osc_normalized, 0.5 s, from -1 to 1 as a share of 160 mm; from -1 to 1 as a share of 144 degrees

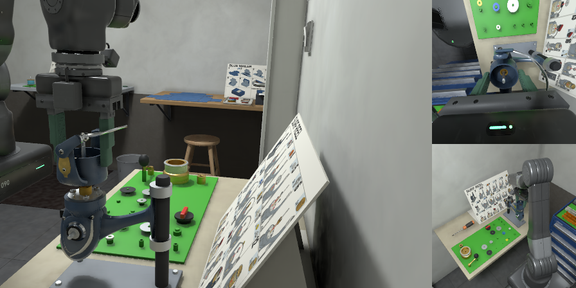R 476 -275 211, 0 0 -100, 100 1 0, 63. Base. Camera 747 -768 373, -13 96 -25, 99 15 5

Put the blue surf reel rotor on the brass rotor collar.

[0.001, 0.003, -0.076, 0.000, 0.000, 0.000, -0.03, 0.000, 0.000, 0.000]
